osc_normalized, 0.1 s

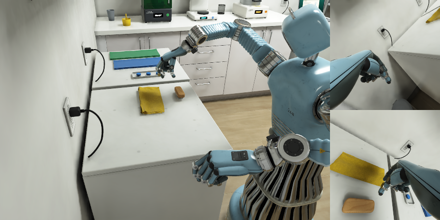R 528 -405 103, -10 8 -99, 93 -35 -12, 16, tips 17 61 128, 16 117 128, 7 70 81, -10 63 72, -21 61 63. L 549 241 63, 16 -5 -99, -92 34 -17, 8, tips 17 -66 127, 16 -112 128, 6 -69 81, -9 -63 72, -20 -61 63. Camera 766 667 600, -17 -82 -54, -98 20 0

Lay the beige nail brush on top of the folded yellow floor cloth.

[-0.053, 0.032, 0.015, -0.028, -0.047, 0.157, 0.73, 0.000, 0.000, 0.000, 0.000, 0.000, 0.000, 0.000, 0.000, 0.000, 0.000, 0.000, 0.000, 0.000, 0.000, 0.000, 0.000, 0.000, 0.000, 0.000, 0.000, 0.000, 0.87, 0.000, 0.000, 0.000, 0.000, 0.000, 0.000, 0.000, 0.000, 0.000, 0.000, 0.000, 0.000, 0.000, 0.000, 0.000]
